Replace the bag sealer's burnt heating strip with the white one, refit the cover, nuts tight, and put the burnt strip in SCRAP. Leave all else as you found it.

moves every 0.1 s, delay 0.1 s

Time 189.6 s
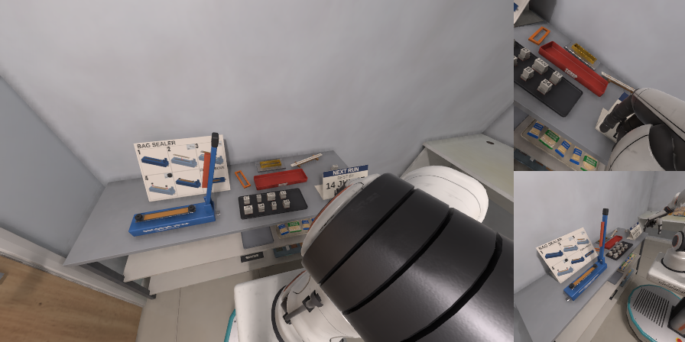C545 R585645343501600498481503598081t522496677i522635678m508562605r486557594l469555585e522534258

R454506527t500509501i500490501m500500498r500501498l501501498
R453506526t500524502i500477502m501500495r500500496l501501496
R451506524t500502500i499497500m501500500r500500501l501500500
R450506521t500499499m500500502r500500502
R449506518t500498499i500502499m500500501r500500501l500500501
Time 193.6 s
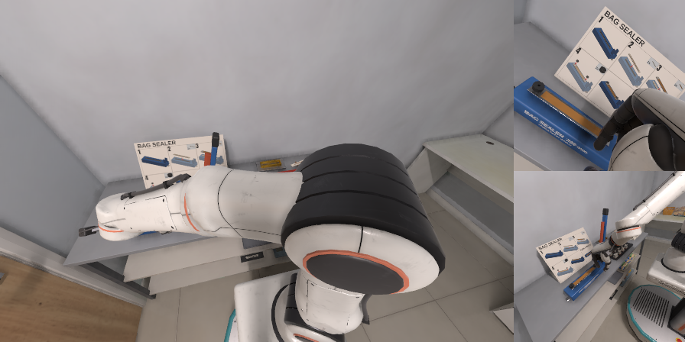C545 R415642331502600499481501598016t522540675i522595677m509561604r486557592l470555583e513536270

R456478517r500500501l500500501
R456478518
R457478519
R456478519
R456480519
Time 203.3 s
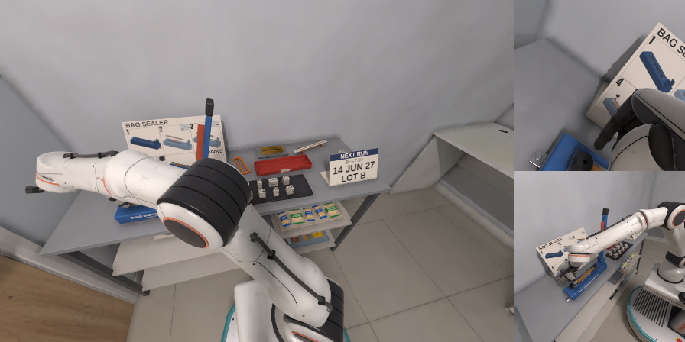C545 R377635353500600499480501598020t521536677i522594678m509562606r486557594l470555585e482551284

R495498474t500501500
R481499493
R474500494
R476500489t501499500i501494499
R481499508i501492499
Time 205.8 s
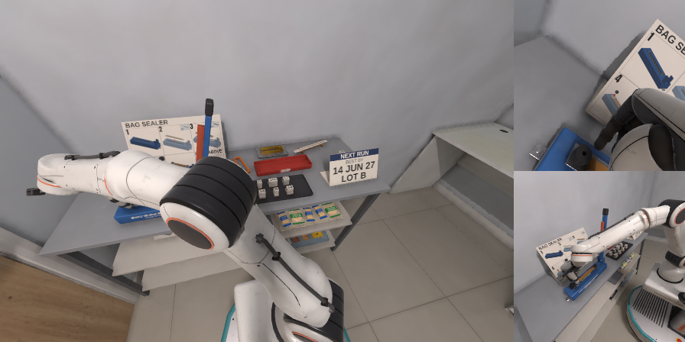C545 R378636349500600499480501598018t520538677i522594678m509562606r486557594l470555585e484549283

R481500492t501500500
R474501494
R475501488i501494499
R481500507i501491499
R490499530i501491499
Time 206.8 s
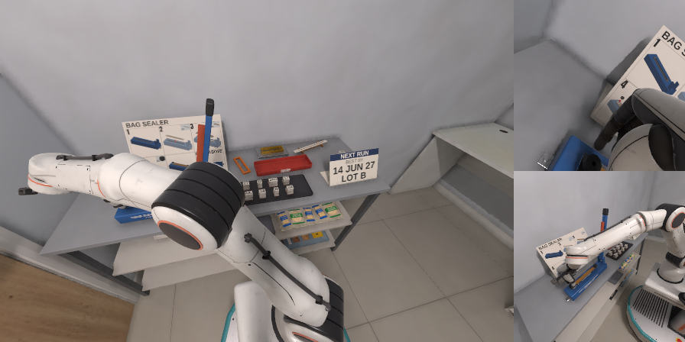C545 R374635352501600499480501598023t524533678i522593678m509562606r486557594l470555585e480552284

R511500470t497507499
R495500476t499502500
R481499494t501500500
R474500493
R476499488i501495499
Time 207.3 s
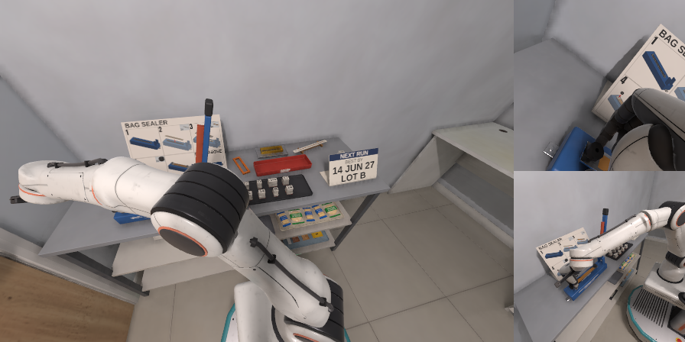C545 R372635345501600500480501598019t520539677i521598679m509562606r486557594l470555585e481551281

R483499509i501494499
R489501533i500495499
R496502530i499500500
R500500511
R501497500
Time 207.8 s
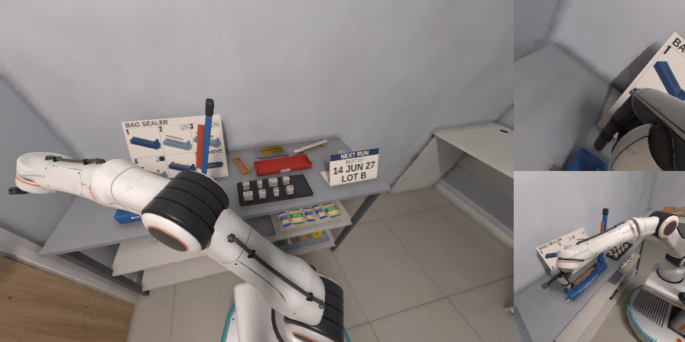C545 R366636352502600498480502598017t521539676i521593678m509561606r486557594l470555585e473559286

hold
hold
hold
R515498498
R528497497
R531497505
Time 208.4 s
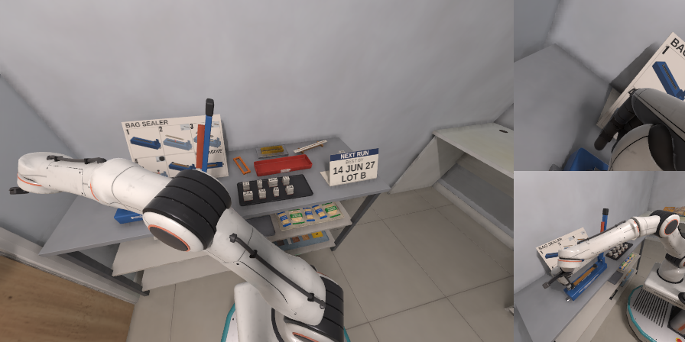C545 R369636352500600499480501598015t529541676i521594678m509561606r486557594l470555585e478554284

R528499510t490497501
R523500493t489506499
R512500469500500500500t493508498
R494499474t498503499
R480498493t501501500
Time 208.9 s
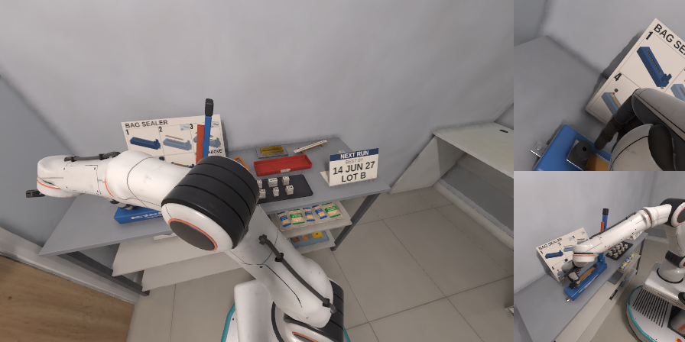C545 R379636347499600499480501598018t520538677i521594678m509561606r486557594l470555585e486548281

R475500495
R477499490t502499500
R483499509i501495499
R491499531i501494499
R507499525i500498500
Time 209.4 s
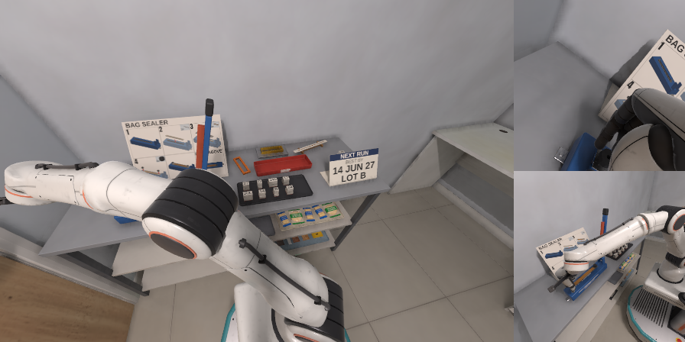C545 R368635346501600500480501598018t521539676i521595678m509561606r486557594l470555585e477555283

R521499507i500500501
R527498506t496503500i500501500
R526499511
R520499491t498510499
R511498467t500507499
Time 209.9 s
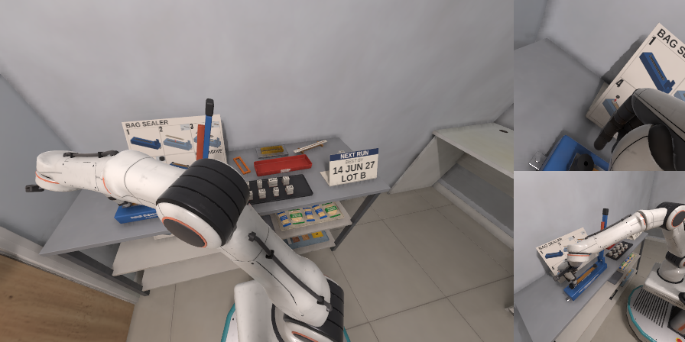C545 R377635354500600499480501598021t520535677i522594678m509562606r486557594l470555585e482551284

R496497474t500501500
R482499494t501498500
R476501495
R476500490i500497500
R483500509i500495500
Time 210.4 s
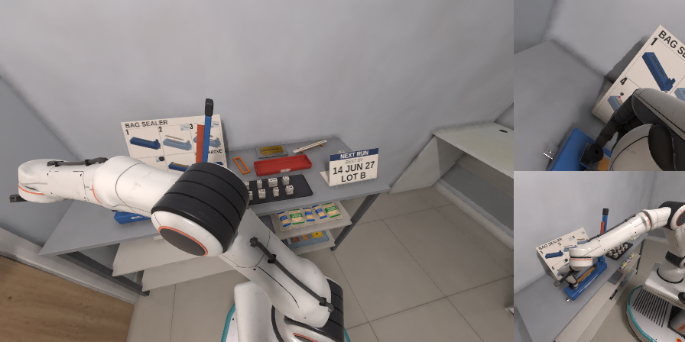C545 R372635345500600499480501598019t521539677i521598678m509562606r486557594l470555585e481551281

R491500531
R508499521i500499500
R521498496
R519497491t497502500
R509498497t497502500
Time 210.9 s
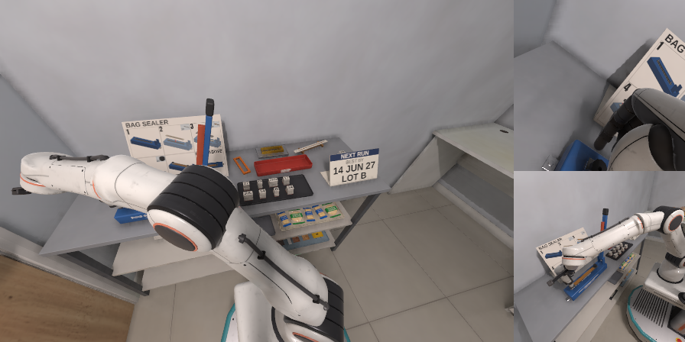C545 R372635350501600499480501598019t523537677i522594678m509561606r486557594l470555585e479553284

Rt499501500
Rt500503500i500496500
Rt500506500i500494500
Rt500502500i500494500
Rt500502499i500498499
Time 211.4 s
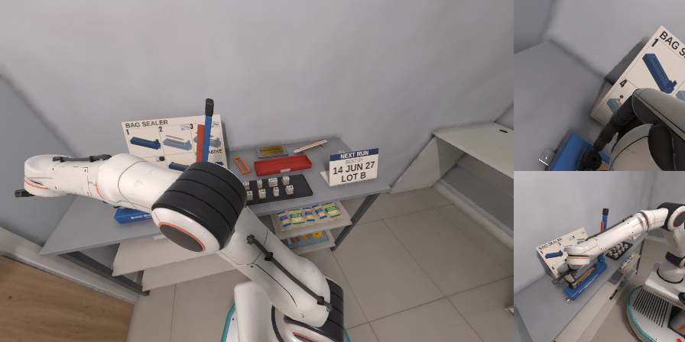C545 R373635349500600499480501598014t521540677i522591679m509561606r486557594l470555585e481552283

Rt501506498i501496498m500500498r500500499l501500498
Rt501510498i501493498m500499495r500500496l501500496
R501499500500499500500t501507499i500496499
R500498500500494500500t501507498i500496499m500500495r500500496l501501496
R500497500501490500500t501508498i501495498m500500495r500500496l501501496
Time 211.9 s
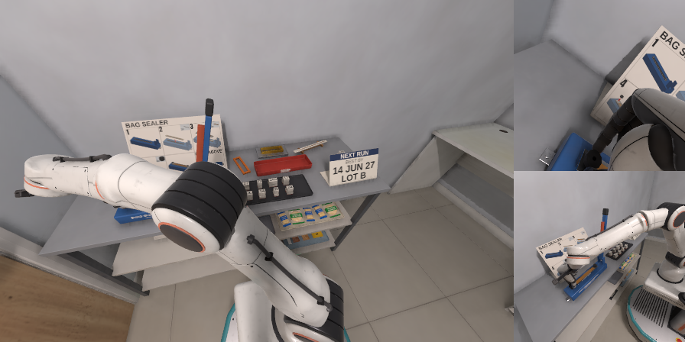C545 R373635349500600499479501598010t521542677i522586677m509561602r486557590l470555581e481552283

R501497500501490501500t501509498i501494498r500501496
R501497500500492501500t501510498i501494498m500500496r500501496l500501497
R501497500t501511497i501493498m500500496r500501496l500501497
R500496500m500500496r500501496l500501497
R500494499i501492498m500500496r500501496l500501497
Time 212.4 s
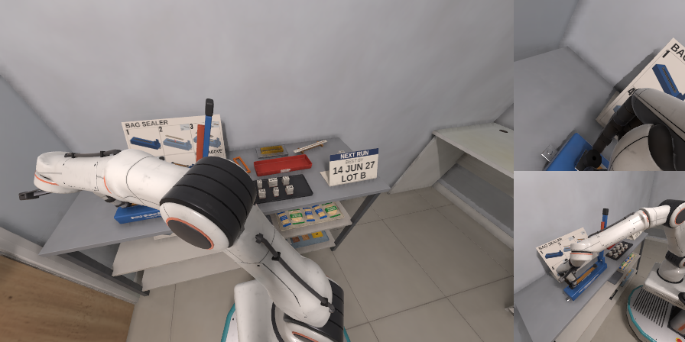C545 R373634349501600500465500594010t521542676i522586677m510561595r486558584l470557576e484549283

R501493499500500500500
R501494499i501491497m500501497r499502498l500501498
R501495500
Rt501509498m500502498r499502499l500501499
R501498499
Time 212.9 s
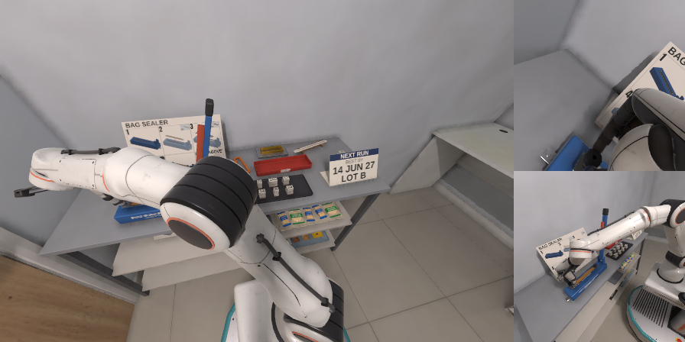C545 R373631349500600500465500594010t521544676i522587677m510562590r486560580l469559573e484549283

hold
hold
R496491502500499500500
R488485505
R474495510500498500500
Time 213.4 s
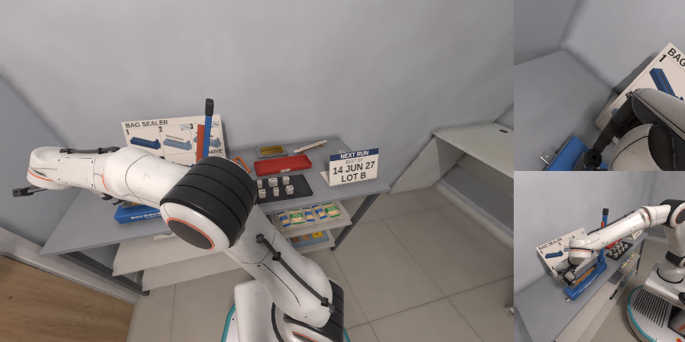C545 R371629350501600500464500593010t521543676i522586677m510564589r486560580l469559572e482551284

R462511515500496500500
R457523518500496500500
R459526518500496501500
R465530516500496502500
R474531513501496502500
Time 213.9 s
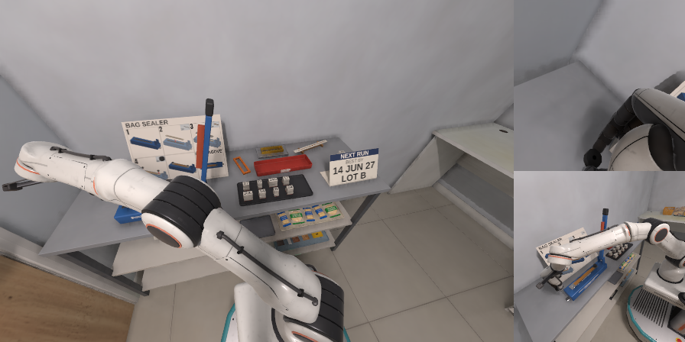C545 R353636358502600499459502591010t521543676i522586677m510564589r486560580l469559572e466568291

R486527507
R495521502
R500515500
R501513499
R500507499
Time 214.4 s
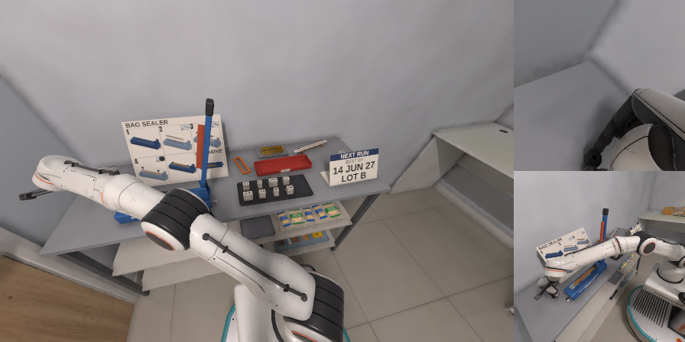C545 R345650361501600499456501590010t521543676i522586677m510564589r486560580l469559572e460579294

hold
hold
R502499500
hold
Rt500507499i501493499
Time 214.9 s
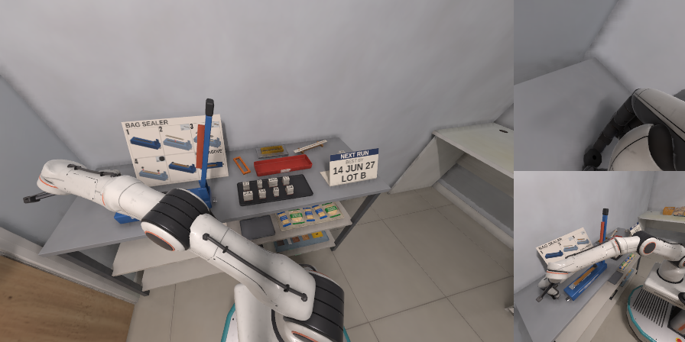C545 R345652361501600500456501590010t521543676i522586677m510564589r486560580l469559572e460579294

R501498499t500502500i500498500
Rt500499500i500501500
hold
Rt500498499i500501499
Rt500498500i500502500
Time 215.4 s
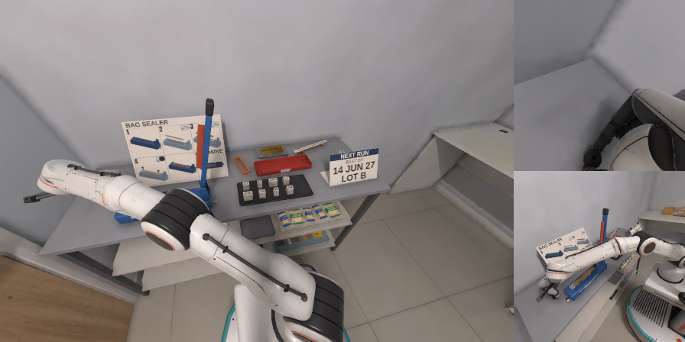C545 R345652361501600500456501590013t521542676i522588677m510564589r486560580l469559572e460579294

Rt501494500i500507500m500499503r500499502l500499502
Ri499508501r501496504
Rt500496500m499498510r500498508l501497507
Ri500503500m499500509r500499506l501499504
Ri500502500m500500504r500500504l501498507
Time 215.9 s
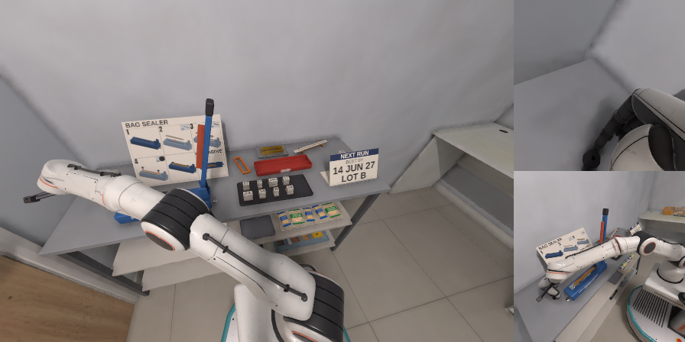C545 R345652361501600500456501590022t521536676i521597678m509561596r486557586l469557577e460579294

Rm500499505r500500503l501499506
R501498499m500499505r500500503
R501497499r500500503
R501495499m500501503r500500503l501500501
R502485499m500501502r500500503
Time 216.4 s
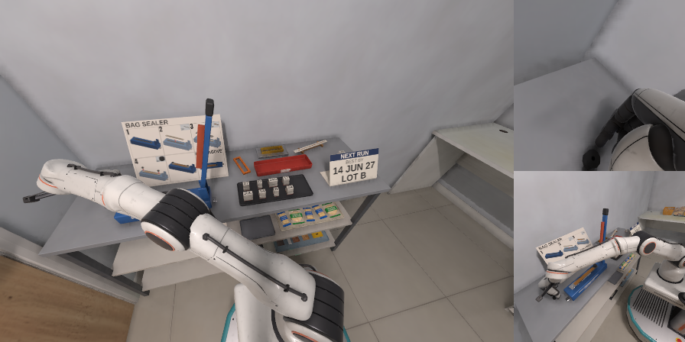C545 R345652361501600500456501590023t521535676i522599678m509561603r486557591l470556584e460579294

R503474499
R510465503501500498500
R520464507502500496500
R531466510502501495500
R538471510502501495500
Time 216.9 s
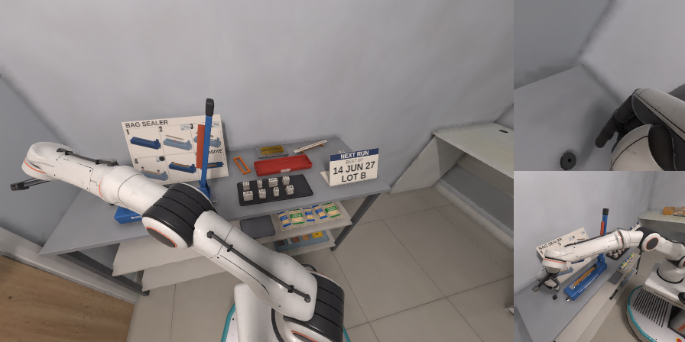C545 R351636364504600502456500590024t521535676i522599678m509561605r486557593l470556584e462574294

R543478508502501494500
R548482506502501494500
R549487502502501494500
R549490498503500494500
R550493496503501493500
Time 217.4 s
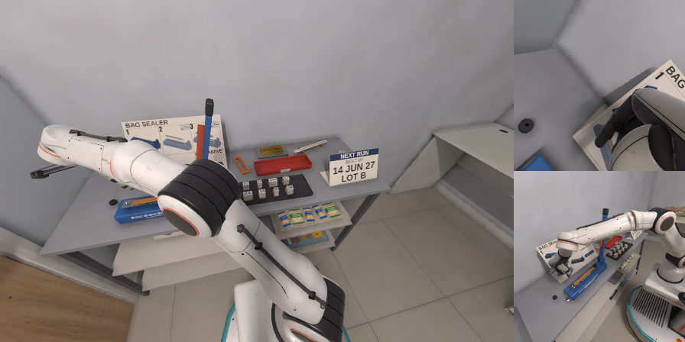C545 R375626367513599506457500590024t521535676i522599678m509561605r486557593l470556584e477556290

R551495494502501493500
R550497494502501494500
R550497493502501494500
R550497492502501493500
R549498491502501493500
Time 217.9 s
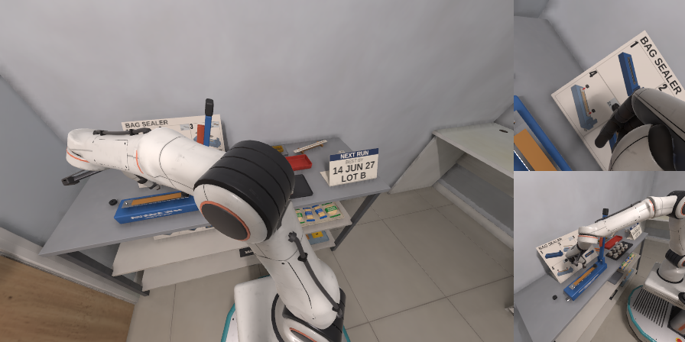C545 R403624364522597511459500591024t521535676i522599678m509561605r486557593l470556584e496543283

R549500491502501494500
R546501492501501494500
R533506494501501495500
R517511497
R508509499
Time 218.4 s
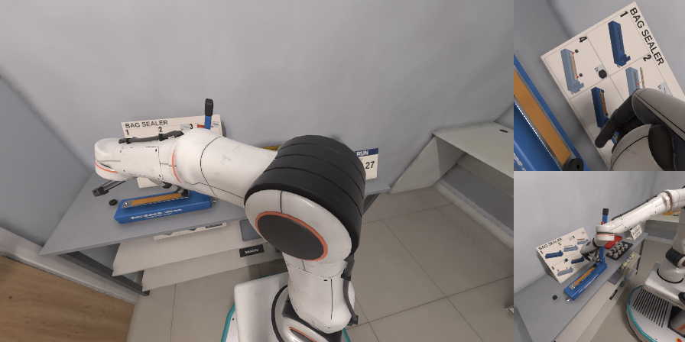C545 R425625360530594514460500592024t521535676i522599678m509561605r486557593l470556584e511536275

hold
R501499499500500499500
hold
R501501499
R501506499
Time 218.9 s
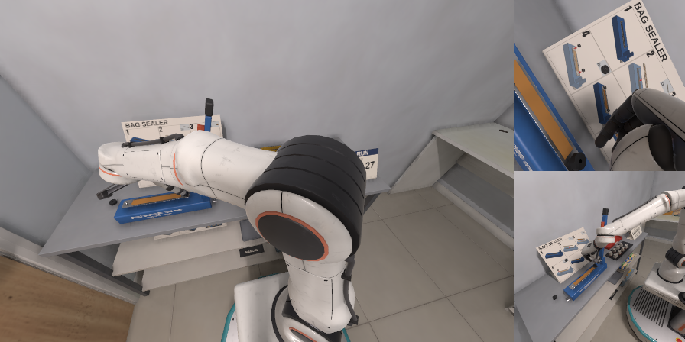C545 R426627360532594514460500592024t521535676i522599678m509561605r486557593l470556584e511536275

R501511498t500501500i500498500
R501513498t500502500
R501512498t501507499i501493499m500500497r500500497l500500497
R501510499t500503500i500497500m500500501r500500501l500500501
R501507499500501500500t500503499i500496499m499500500r499500500l500499500
